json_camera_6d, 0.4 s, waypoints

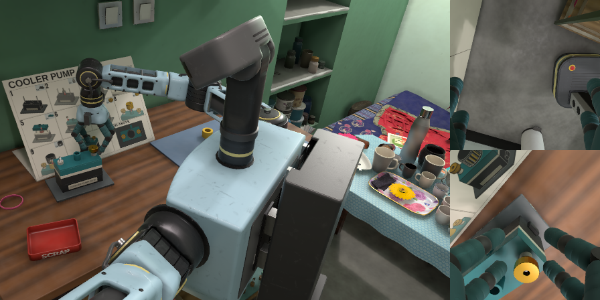R -382 -19 1223, -11 83 55, 99 13 1, 36, tips 18 -26 131, 19 26 131, -19 26 131, -19 -26 131. L -462 282 559, -11 83 55, 44 -45 77, 112, tips 19 66 131, 19 -66 131, -19 -66 131, -19 66 131. Base. Camera 811, 11 -83 -55
{"right": {"position": [-0.382, -0.019, 1.223], "rotation": [0.057, -0.547, 0.835, 0.992, 0.125, 0.015], "gripper": 0.036, "thumb": [0.018, -0.026, 0.131], "index": [0.019, 0.026, 0.131], "middle": [-0.019, 0.026, 0.131], "ring": [-0.019, -0.026, 0.131]}, "left": {"position": [-0.462, 0.282, 0.559], "rotation": [-0.892, -0.324, 0.317, 0.440, -0.454, 0.775], "gripper": 0.112, "thumb": [0.019, 0.066, 0.131], "index": [0.019, -0.066, 0.131], "middle": [-0.019, -0.066, 0.131], "ring": [-0.019, 0.066, 0.131]}, "base": [0.000, 0.000, 0.000]}

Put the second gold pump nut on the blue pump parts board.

{"right": {"position": [-0.368, -0.014, 1.219], "rotation": [0.774, -0.275, 0.570, 0.624, 0.483, -0.614], "gripper": 0.036, "thumb": [0.018, -0.026, 0.131], "index": [0.019, 0.026, 0.131], "middle": [-0.019, 0.027, 0.131], "ring": [-0.019, -0.027, 0.131]}, "left": {"position": [-0.462, 0.282, 0.559], "rotation": [-0.892, -0.323, 0.317, 0.440, -0.454, 0.775], "gripper": 0.112, "thumb": [0.019, 0.066, 0.131], "index": [0.019, -0.066, 0.131], "middle": [-0.019, -0.066, 0.131], "ring": [-0.019, 0.066, 0.131]}, "base": [0.000, 0.000, 0.000]}
